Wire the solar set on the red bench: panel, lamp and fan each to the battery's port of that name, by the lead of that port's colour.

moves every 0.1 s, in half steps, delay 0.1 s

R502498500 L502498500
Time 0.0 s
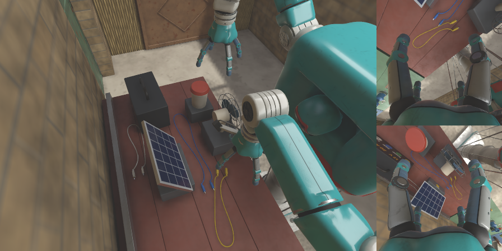C554 R524603394500600500533500406126t500427623i572500623m500572623r428500623e559535456 L537630317500600500467500594126t500573623i573500623m500427623r427500623e561584249

B500500502
B500500506
B500500512
B500500519
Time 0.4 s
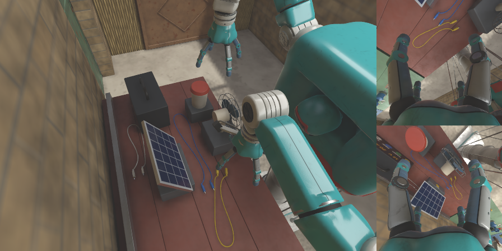C554 R524603392500600500534500406126t500427623i572500623m500572623r428500623e558535455 L537631316500600500466500594126t500573623i573500623m500427623r427500623e563584248

B500501525
B500502530
B500503536
B500503540
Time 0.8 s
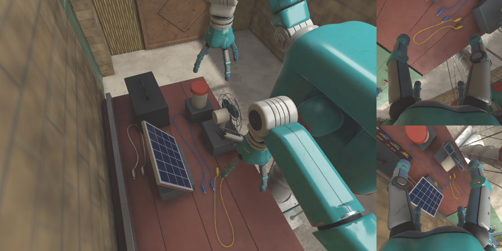C554 R520603385500600500542500409126t500427623i572500623m500572623r428500623e549535450 L540630310500600500458500591126t500573623i573500623m500427623r427500623e571584245

R500496498 B500504545
L502496500 B500506550
B500507555
B500509559
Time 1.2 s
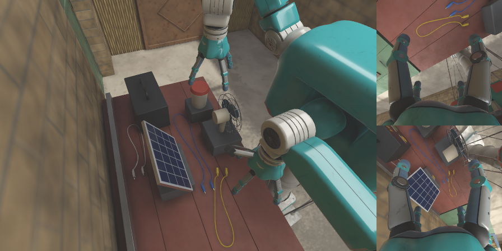C554 R515603371500600500555500416126t500427623i572500623m500572623r428500623e534535440 L546630300500600500445500584126t500573623i573500623m500427623r427500623e586584240

R500498500 B500510563
R500498500 B500512567
B501514571
L502498498 B502516576
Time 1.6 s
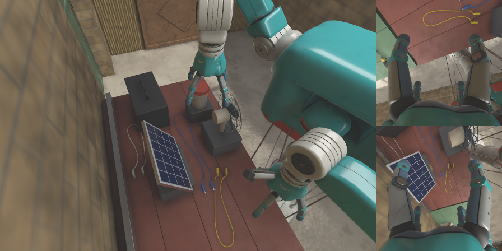C554 R512603353500600500570500428126t500427623i572500623m500572623r428500623e517535423 L557630289500600500430500571126t500573623i573500623m500427623r427500623e607584237

L502498498 B503518577
R500498498 B503520579
B504522578
B504524576
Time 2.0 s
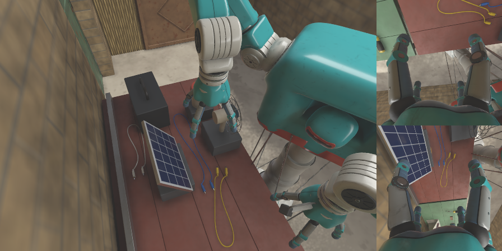C554 R513603327500600500585500448126t500427623i572500623m500572623r428500623e500535397 L572630276500600500414500552126t500573623i573500623m500427623r427500623e634584239

R502496500 B503527573
B503529573
B503532579
B503535574
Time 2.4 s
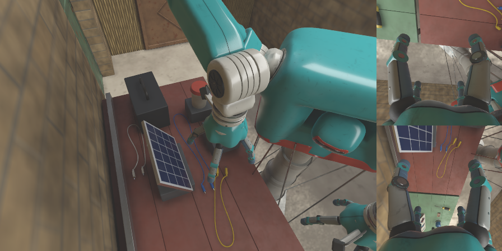C554 R520603301500600500596500472126t500427623i572500623m500572623r428500623e490535365 L590630267500600500404500528126t500573623i573500623m500427623r427500623e660584247

L502498496 B502536568
B501539568
B501542563
B501545560
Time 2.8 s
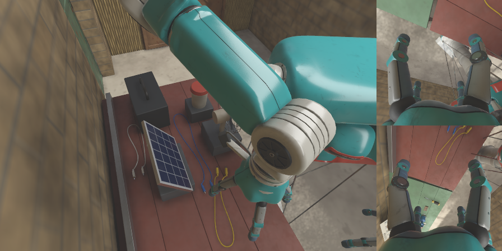C554 R533603277500600500600500497126t500427623i572500623m500572623r428500623e488535331 L610630262500600500400500503126t500573623i573500623m500427623r427500623e682584260

B501547560
B500549559
B500552553
B499554549
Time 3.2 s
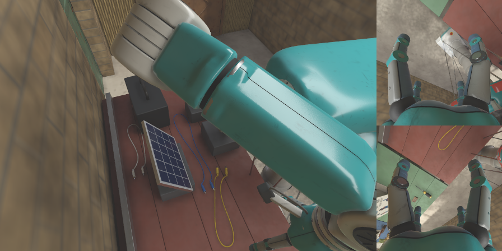C554 R550603258500600500598500520126t500427623i572500623m500572623r428500623e493535300 L628630261500600500402500480126t500573623i573500623m500427623r427500623e698584276

B499557546
B499559543
B498561539
R500498502 B498563536
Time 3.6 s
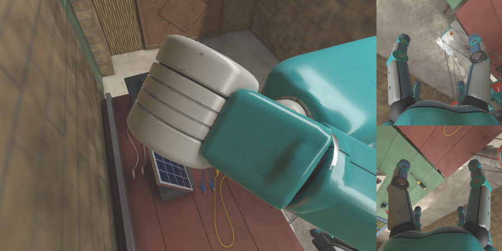C554 R567603245500600500592500538126t500427623i572500623m500572623r428500623e503535277 L643631263500600500408500462126t500573623i573500623m500427623r427500623e709584291

B498565532
B499567527
B499568534
B500568549
